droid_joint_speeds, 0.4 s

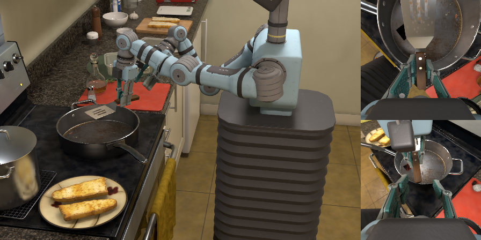R joints 42 -3 110 36 -111 -24, 504 -67 187, 49 58 -65, 78 -63 2, 58. L joints 80 -22 31 -8 -106 75, 560 30 151, 12 2 -99, 82 -56 9, 21. Torso joints 382. Camera 68 1726 1025, 14 -87 -48, -99 -16 0

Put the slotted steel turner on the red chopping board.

[0.11, -0.16, -0.45, -0.04, 0.05, -0.25, 0.51, 0.00, 0.01, -0.01, 0.00, 0.00, 0.00, 0.95, 0.000]
